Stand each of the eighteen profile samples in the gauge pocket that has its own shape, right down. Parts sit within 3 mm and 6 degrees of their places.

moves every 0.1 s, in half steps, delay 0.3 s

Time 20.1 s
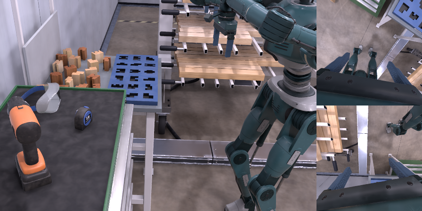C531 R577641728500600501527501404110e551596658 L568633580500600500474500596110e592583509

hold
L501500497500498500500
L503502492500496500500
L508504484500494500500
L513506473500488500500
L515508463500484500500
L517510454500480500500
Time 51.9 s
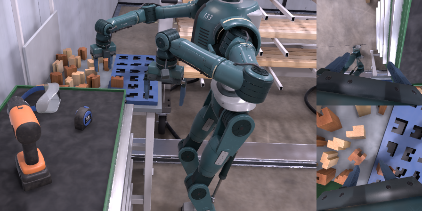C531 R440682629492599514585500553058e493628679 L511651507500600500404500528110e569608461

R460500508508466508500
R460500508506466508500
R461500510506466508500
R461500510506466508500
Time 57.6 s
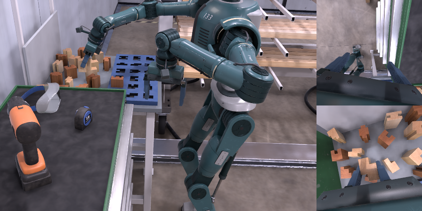C531 R420677629457590500503501600040e494624684 L511651507500600500404500528110e569608461

R591506458
R589506458502498499500
R586506457502498499500
R582508459499498498500
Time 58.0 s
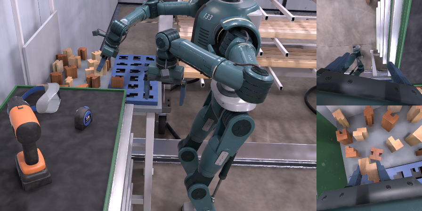C531 R441677620457590500502501600040e496624688 L511651507500600500404500528110e569608461

R577510461499498498500
R571512463500498500500
R564514467e491512473
R556518472
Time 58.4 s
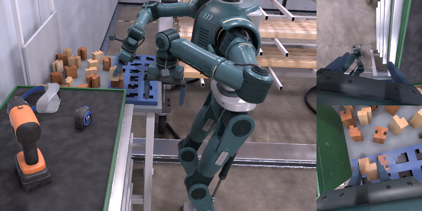C531 R460678611457590499500501600040e496627685 L511651507500600500404500528110e569608461

R536532483
R515544494
R504540498
R500532500500498500500
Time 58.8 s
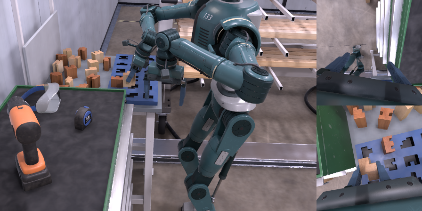C531 R474682604457590499499501600040e494630679 L511651507500600500404500528110e569608461

R500522500
R500516500
hold
hold
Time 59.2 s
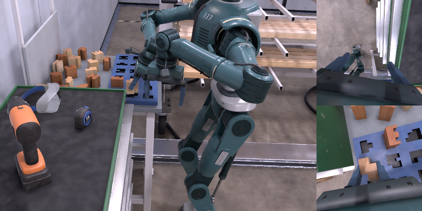C531 R476690603457590499499501600040e495635678 L511651507500600500404500528110e569608461

hold
R497500499
R497502499
hold
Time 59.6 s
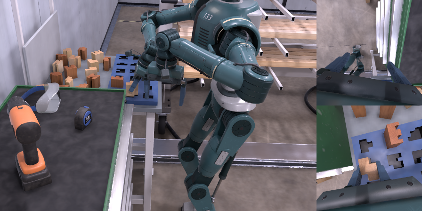C531 R476692603457590499499501600040e495636678 L511651507500600500404500528110e569608461

R500502500
hold
hold
hold
hold
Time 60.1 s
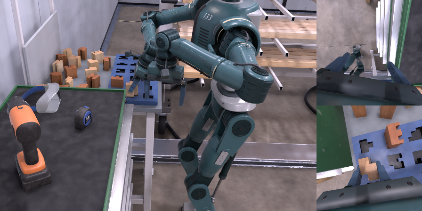C531 R476693603457590499499501600040e495636678 L511651507500600500404500528110e569608461

R500500500499502498500
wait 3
R503500501503500501500
hold
hold
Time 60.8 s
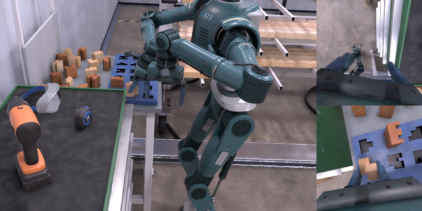C531 R476693603458591499499501600040e495636678 L511651507500600500404500528110e569608461

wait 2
R500500500500498500500
hold
R499500503
hold
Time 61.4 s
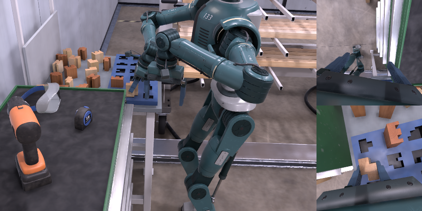C531 R476693603458591500499500600040e495636678 L511651507500600500404500528110e569608461

R498500501
hold
hold
hold
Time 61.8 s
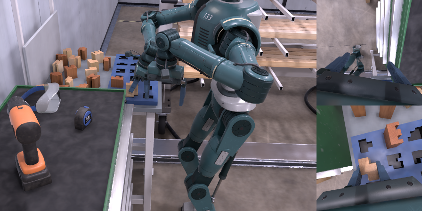C531 R476693603458591499499500600040e495636678 L511651507500600500404500528110e569608461

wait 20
R501500497
R501502497
hold
hold
hold
R500502500
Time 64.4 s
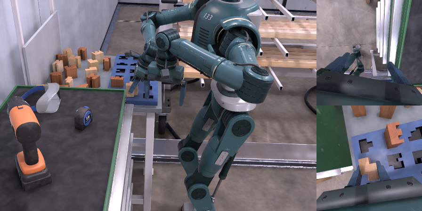C531 R476693603458591499499500600040e495636678 L511651507500600500404500528110e569608461

R500506500
R500510500
R502510499
R502512499
R499512498
R499510498
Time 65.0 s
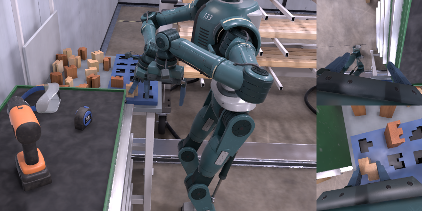C531 R476695603458591499499500600040e496637678 L511651507500600500404500528110e569608461

R500508500
hold
hold
hold
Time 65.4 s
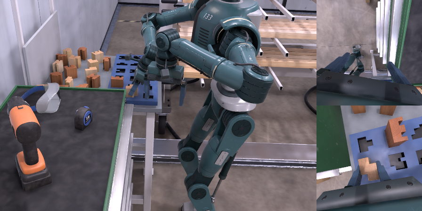C531 R476697603458591500499500600040e496638677 L511651507500600500404500528110e569608461

R500502500500500500514
R500502500500500500512
hold
hold
hold
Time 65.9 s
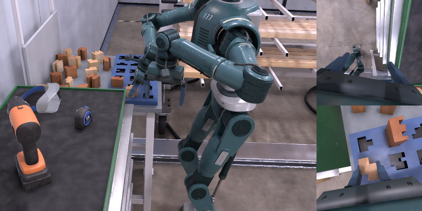C531 R476697603457590499499500600041e496638677 L511651507500600500404500528110e569608461

hold
R500480500
R500458500
R500442500e488466503
R494438507500498500503
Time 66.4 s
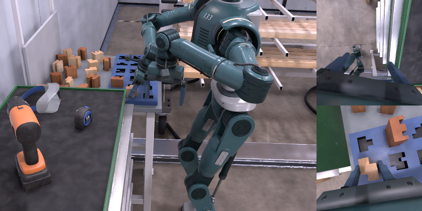C531 R476697603457591499499500600052e496639677 L511651507500600500404500528110e569608461

R473450533499492498500
R454470561500488496503
R442486574500484496500
R439494576500484494503
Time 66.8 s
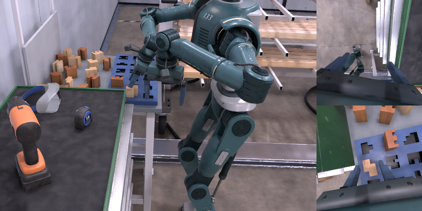C531 R475685604457590498497500600055e494632679 L511651507500600500404500528110e569608461

R437496577501484493500
R438498578502484495503
R438500578500484496500
R437500577500484496500
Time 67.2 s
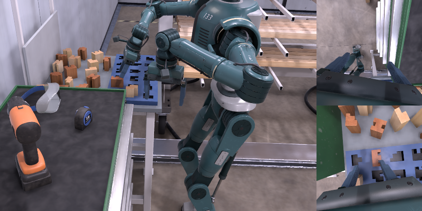C531 R462682620462592494485501599061e500626694 L511651507500600500404500528110e569608461

R439500576502484495500e519484525
R440502575502484495500e511482515
R440502575502484495500e509490511
R440502575503484497500
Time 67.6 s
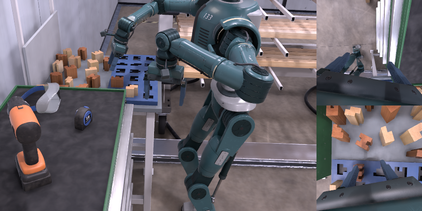C531 R448682637467594490473501596064e507623704 L511651507500600500404500528110e569608461

R443504570503484497500
R445506566503486497500
R449504560503488497500
R456504555503488497500
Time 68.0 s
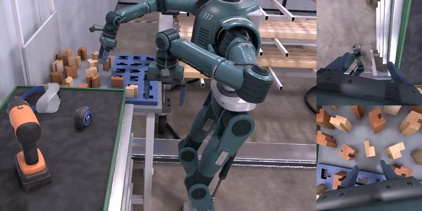C531 R434682654472595488462501592064e509620706 L511651507500600500404500528110e569608461

R464506548501488497500
R470508541501492497500
R475510532502494499500
R481514523502494499500
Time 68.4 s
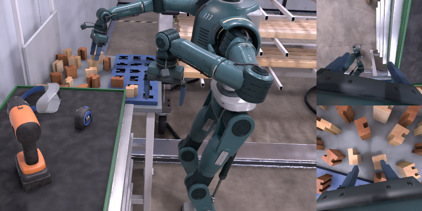C531 R424683667476596487453501588064e506621703 L511651507500600500404500528110e569608461

R489516511
R495516504
hold
R500504500
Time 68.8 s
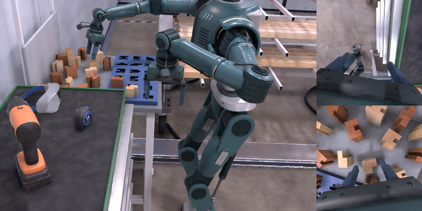C531 R419686673478597486449501586064e503622699 L511651507500600500404500528110e569608461

hold
R500500500
R500500500
R503508497
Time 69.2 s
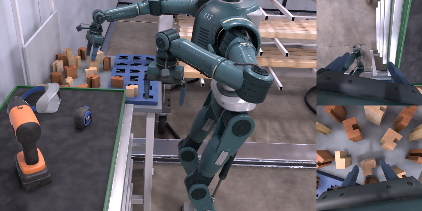C531 R418688673478597486449501586064e502623698 L511651507500600500404500528110e569608461

R503518492501502502500
R502528495
R501532497
R500532500
R499528503
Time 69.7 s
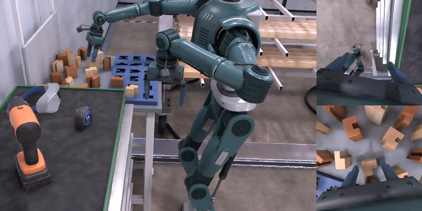C531 R419690672477596486449500586064e503624698 L511651507500600500404500528110e569608461

R500524500
R500518500
R500508500
R500502500
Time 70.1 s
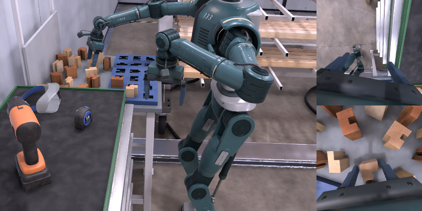C531 R419696672477596487449500586064e502627697 L511651507500600500404500528110e569608461

R500500500500500500495
hold
R500500500500500500495
hold
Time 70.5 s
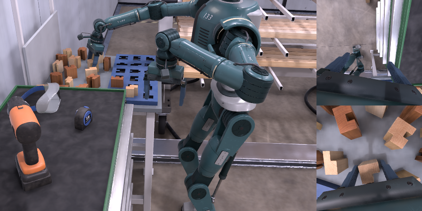C531 R419699672477596487449500586064e502628696 L511651507500600500404500528110e569608461

R500500500500500500495
hold
R500500500500500500495
hold
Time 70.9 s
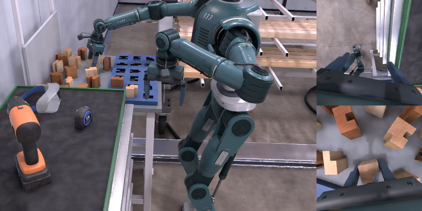C531 R419699672477596487449500586054e502628696 L511651507500600500404500528110e569608461

hold
hold
R500482500500500500495
R500462500
R500442500
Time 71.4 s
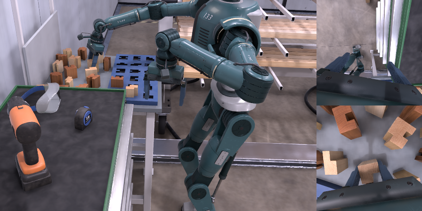C531 R419699672477596487449500586048e502628696 L511651507500600500404500528110e569608461

R505432496
R526440478500504500500
R549456456499510498500
R565472442499514498500
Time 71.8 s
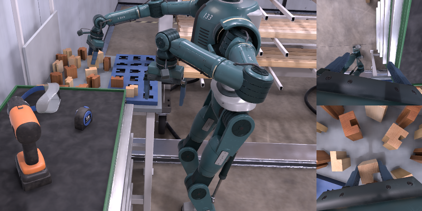C531 R419691672477596487449500586048e503625698 L511651507500600500404500528110e569608461

R572482435499514498500
R573488432500514500500
R573492430500514500500e508492510
R574496428499514498500e501492502
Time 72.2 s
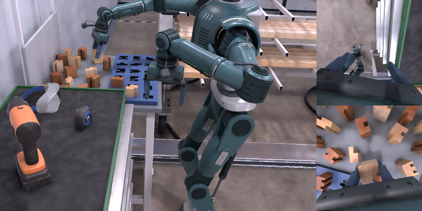C531 R428681664476596488455500589048e507620705 L511651507500600500404500528110e569608461

R573496426499516498500e493496494
R572496429499516498500
R571494431499514498500
R573498432499514498500
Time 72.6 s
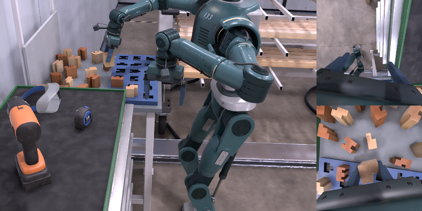C531 R445679649475596491465500594048e510618708 L511651507500600500404500528110e569608461

R577500431500516500500
R575498430500516500500
R572496429500516500500
R573498430499514498500
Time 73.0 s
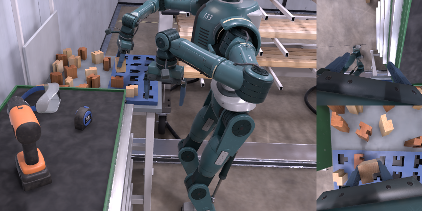C531 R461678633475597494476500597048e507619705 L511651507500600500404500528110e569608461

R572502435499514498500e464510439
R568504439500514500500
R559508445500512500500
R552516452499510498500
